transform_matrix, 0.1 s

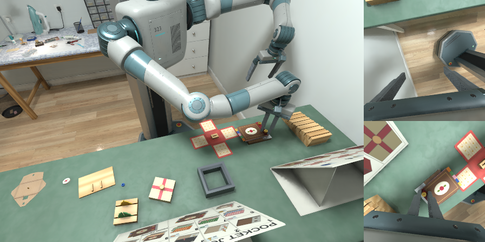R 652 105 47, 0 0 -100, -98 -19 0, 21. L 446 375 112, -22 5 -97, -54 -84 8, 128. Base. Camera 804 -549 707, -52 46 -72, 70 71 -4
right matrix: 0.186 -0.982 -0.002 0.652 -0.982 -0.186 0.001 0.105 -0.002 0.002 -1.000 0.047; gripper: 0.021
left matrix: 0.812 -0.540 -0.222 0.446 -0.543 -0.838 0.055 0.375 -0.216 0.076 -0.973 0.112; gripper: 0.128
base: 0.000 0.000 0.000

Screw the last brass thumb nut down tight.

right matrix: 0.704 -0.710 -0.004 0.652 -0.710 -0.704 -0.001 0.104 -0.002 0.003 -1.000 0.047
left matrix: 0.812 -0.540 -0.222 0.446 -0.542 -0.838 0.057 0.374 -0.217 0.075 -0.973 0.112
